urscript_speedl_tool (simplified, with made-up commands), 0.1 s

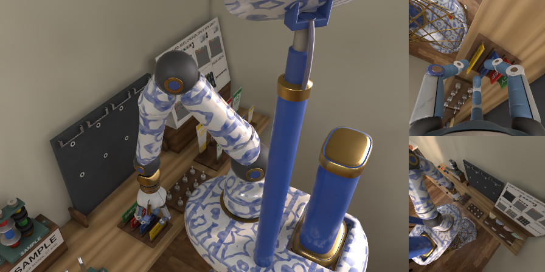R -163 996 750, 0 100 0, -85 0 53, 33, tips 0 -25 146, 21 12 146, -21 12 146. Base. Camera 1088, 0 65 76, 100 0 0

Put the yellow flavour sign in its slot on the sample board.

speedl(in_tool([-0.003, 0.006, 0.028, 0.00, 0.00, 0.00]), a=5)
rq_move(179)
set_thumb([0.000, -0.023, -0.005])
set_index([0.014, 0.009, -0.002])
set_middle([-0.014, 0.009, -0.002])
set_base([0.000, 0.000, 0.00])
